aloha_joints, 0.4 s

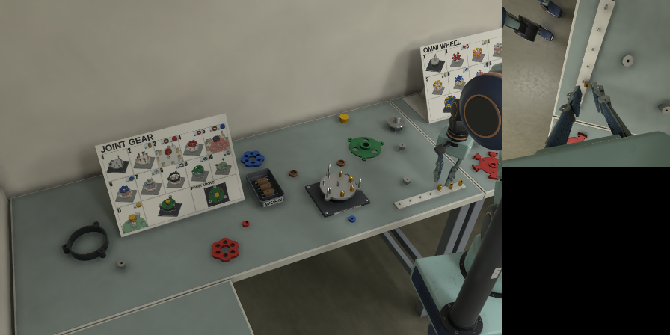R joints 22 43 8 102 -9 35 37, 511 -142 61, 1 0 -100, 72 69 0, 25. Torso joints 395. Base. Camera -590 662 1224, 73 -11 -67, -16 -99 -2
[0.390, 0.758, 0.133, 1.781, -0.160, 0.606, 0.642, 0.18, 0.395, 0.000, 0.000, 0.000]

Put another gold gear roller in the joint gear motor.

[0.384, 0.765, 0.129, 1.780, -0.163, 0.597, 0.647, 0.18, 0.394, 0.000, 0.000, 0.000]
